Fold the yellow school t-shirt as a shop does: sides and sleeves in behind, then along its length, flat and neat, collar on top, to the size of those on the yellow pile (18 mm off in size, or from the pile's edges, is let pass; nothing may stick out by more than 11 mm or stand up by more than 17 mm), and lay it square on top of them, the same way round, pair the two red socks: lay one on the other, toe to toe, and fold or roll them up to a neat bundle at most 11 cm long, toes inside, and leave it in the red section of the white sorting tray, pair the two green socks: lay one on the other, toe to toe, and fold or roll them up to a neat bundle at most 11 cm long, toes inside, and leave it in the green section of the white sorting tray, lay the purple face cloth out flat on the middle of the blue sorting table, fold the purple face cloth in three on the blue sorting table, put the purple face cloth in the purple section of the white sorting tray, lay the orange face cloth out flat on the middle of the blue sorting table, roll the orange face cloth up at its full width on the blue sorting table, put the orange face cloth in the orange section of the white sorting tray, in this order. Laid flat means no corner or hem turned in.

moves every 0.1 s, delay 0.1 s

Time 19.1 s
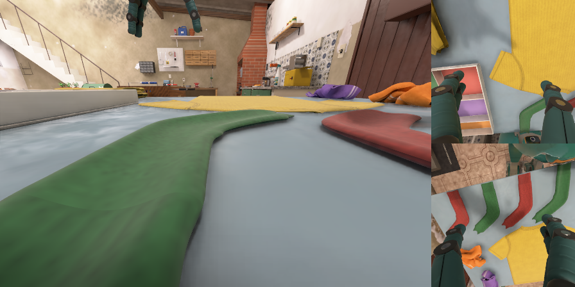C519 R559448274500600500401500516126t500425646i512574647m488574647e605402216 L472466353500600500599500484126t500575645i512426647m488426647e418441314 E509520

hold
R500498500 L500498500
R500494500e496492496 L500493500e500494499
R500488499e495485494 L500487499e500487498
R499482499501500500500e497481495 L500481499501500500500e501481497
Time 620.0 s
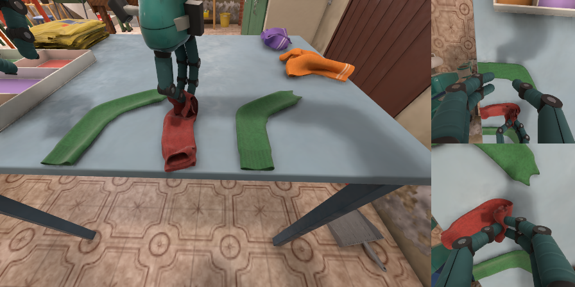C549 R484538315499599515526486595002t500490643i512509645m488508645e553455291 L432518306500600501503499600030t500524646i512477647m488478647e385423259 E500549

R496504492505489498500
R497506493505489497500
R497507494505489497500i500497499
R498509495505489498500
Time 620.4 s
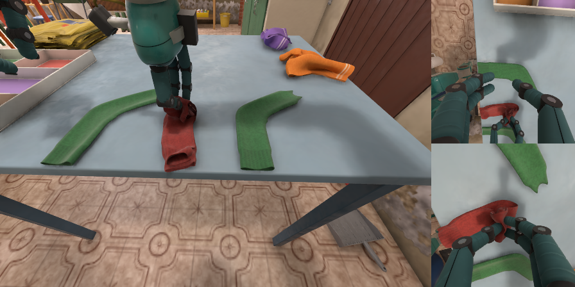C549 R483540312500598522509478597002t500490643i512509645m488508645e551455291 L432518306500600501503499600030t500524646i512477647m488478647e385423259 E500549

R500508496505491499500
R500506497504492499500
R500505498503494499500
R500504499502496499500
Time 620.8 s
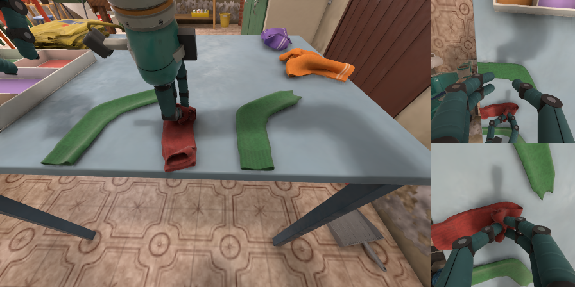C549 R482543310498596529496471596002t500490643i512509645m488508645e551455291 L432518306500600501503499600030t500524646i512477647m488478647e385423259 E500549

R500503499
hold
hold
hold
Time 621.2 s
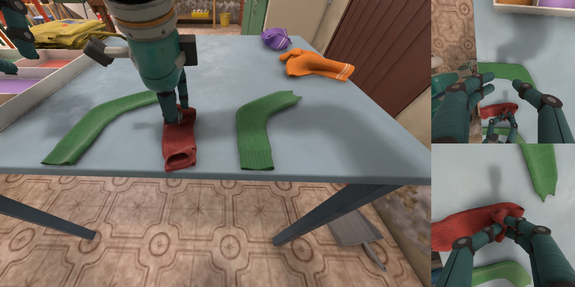C549 R482544310498595530494470595001t500490643i512509645m488508645e551456291 L432518306500600501503499600030t500524646i512477647m488478647e385423259 E500549

hold
R500501497497499499500t500502500i500499500m500498500
R500502494493499499500t500498501i500502501m500503501
R500501494490500500500t500493502i500507501m500508501
R500500496490500500500m500508501
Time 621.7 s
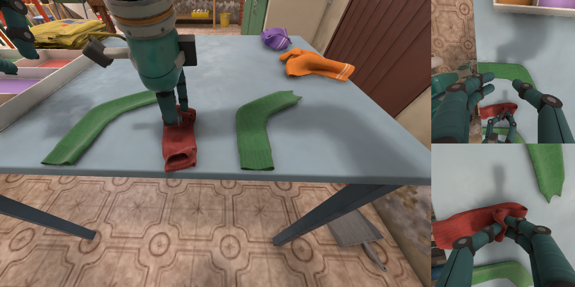C549 R482544308499598521493479597007t500487644i512511646m488511646e551457291 L432518306500600501503499600030t500524646i512477647m488478647e385423259 E500549

R500500497489500499500t500491501i500510500m500510501
R500501496489500499500t500496500i500505500m500505500
R500500496489500499500t500495500i500505500m500505500
R500499497490500499500t500496500i500504500m500504500
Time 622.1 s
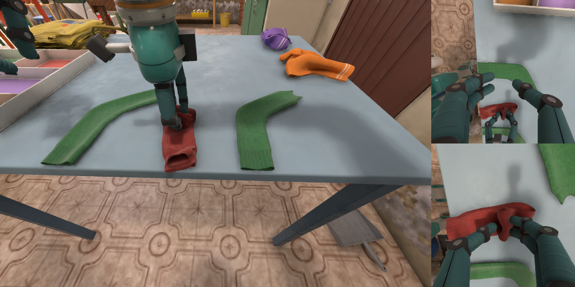C549 R482544306500600506493494600022t500480645i512520646m488519646e551459291 L432518306500600501503499600030t500524646i512477647m488478647e385423259 E500549

R501499497491500499500t500497500
R501500496493500500500
R501499497494500500500i500501500
R501499497496500499500
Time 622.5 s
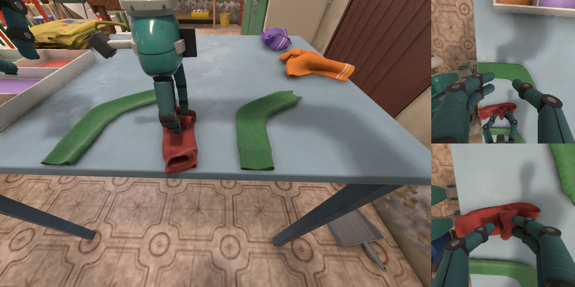C549 R482544305500600494493506600028t500477645i512523646m488522647e551461291 L432518306500600501503499600030t500524646i512477647m488478647e385423259 E500549

R500498497498500499500
R499496499
R500493500
R500490501502500500500i500499500
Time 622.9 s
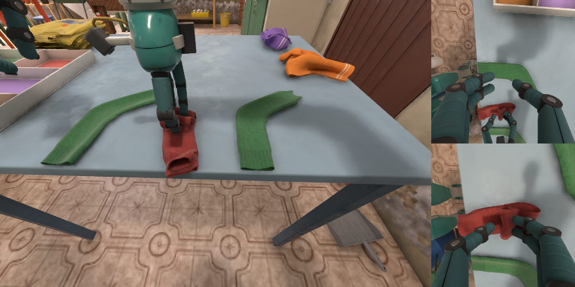C549 R482542304501600493493508599028t500477645i512523646m488522647e551461291 L432518306500600501503499600030t500524646i512477647m488478647e385423259 E500549

R500487505
R499486508501500501500
R498487513499500500500
R498488518497500500500
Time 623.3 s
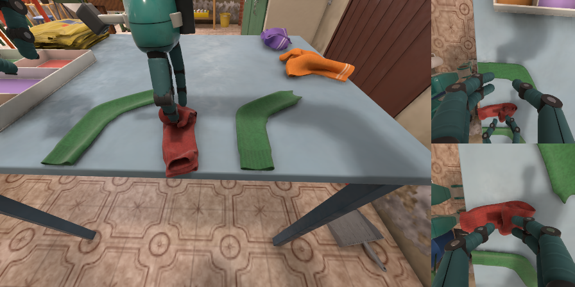C549 R482536307501600494493506600028t500477645i512522646m488522647e551458291 L432518306500600501503499600030t500524646i512477647m488478647e385423259 E500549

R498492521497500500500
R499497520498500500500
R500499513
hold
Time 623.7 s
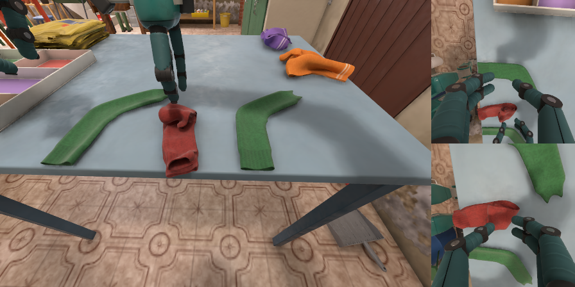C549 R482534315501600490493510599028t500477645i512522646m488522647e548459291 L432518306500600501503499600030t500524646i512477647m488478647e385423259 E500549

R500500500500500500500
hold
Rt500496500i500504500m500504500
R500502502499502500500
R500503504498504500500
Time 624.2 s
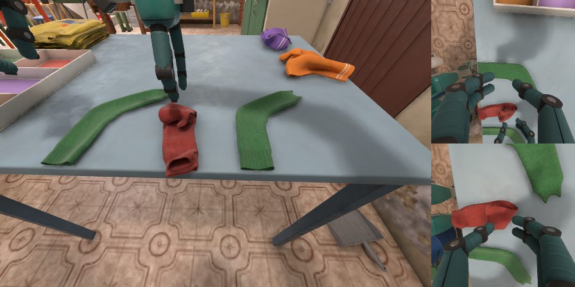C549 R482534315501600490493510599031t500475645i512524646m488524647e548459291 L432518306500600501503499600030t500524646i512477647m488478647e385423259 E500549

R500505505497506500500
R500506506496508500500
R500507505496509500500
R500507505496508500500
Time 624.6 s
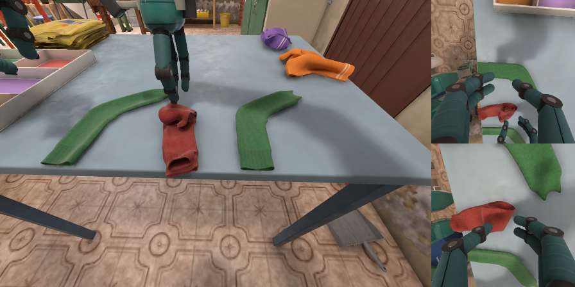C549 R482537317499599484504516599036t500473645i512526646m488526647e546462291 L432518306500600501503499600030t500524646i512477647m488478647e385423259 E500549

R501507503496507500500
R500508501497506500500
R500508500
R500507500
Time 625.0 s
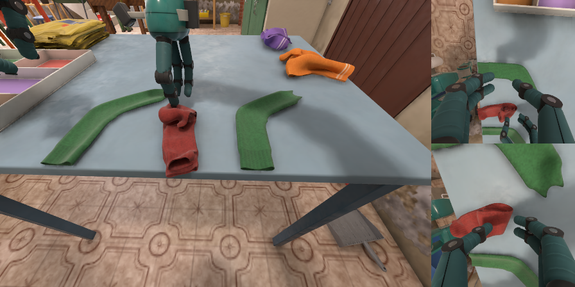C549 R482540318498598480513520597036t500473645i512526646m488526647e544465290 L432518306500600501503499600030t500524646i512477647m488478647e385423259 E500549

R500507500
R500508500
R500509500
R500509500
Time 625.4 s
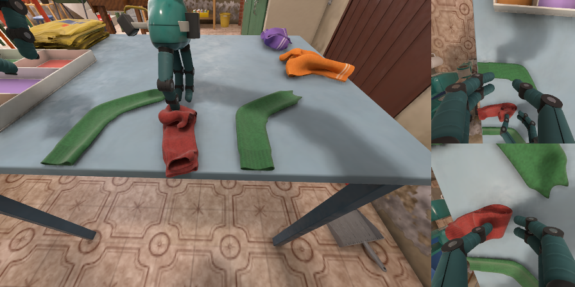C549 R482543318498598480512520597036t500473645i512526646m488526647e544467290 L432518306500600501503499600030t500524646i512477647m488478647e385423259 E500549

R501508500
R501507500
R500505500
R500503500
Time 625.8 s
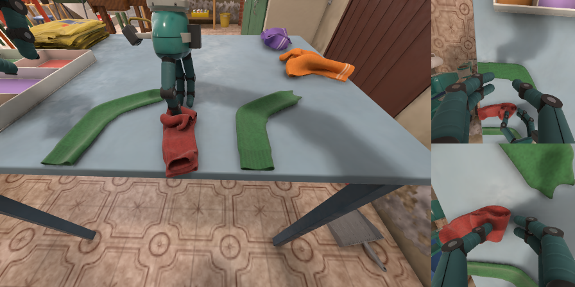C549 R482546318498598480512520597036t500473645i512526646m488526647e543469290 L432518306500600501503499600030t500524646i512477647m488478647e385423259 E500549

R500502500
hold
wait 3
R500501500
R500502500
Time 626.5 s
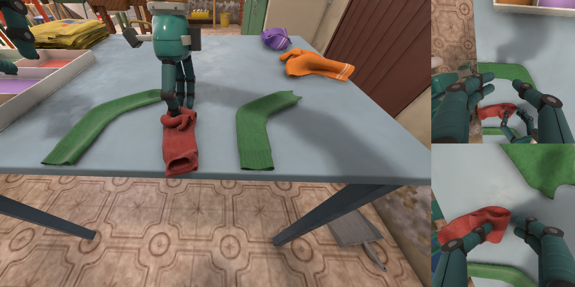C549 R482547318498598480512520597036t500473645i512526646m488526647e543469290 L432518306500600501503499600030t500524646i512477647m488478647e385424259 E500549

hold
Rt500500501
R500502500
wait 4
R500502499t500504499i500499500m500499500
R500502498t500507498i500497499m500496499
R500502498t500508498i500495499m500495499
